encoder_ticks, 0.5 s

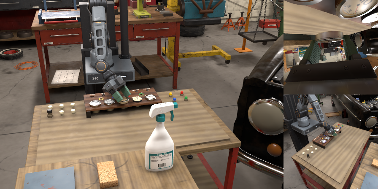R joints 2 31 122 100 32 39, 528 84 125, 49 50 -72, -73 68 -2, 58. Torso joints 528. Base. Camera 1925 -62 845, -88 15 -45, 17 98 0
2066,2398,3436,3188,2407,2488,58,528,0,0,2048

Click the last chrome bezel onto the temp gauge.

1938,2383,3517,3317,2414,2369,46,528,0,0,2048
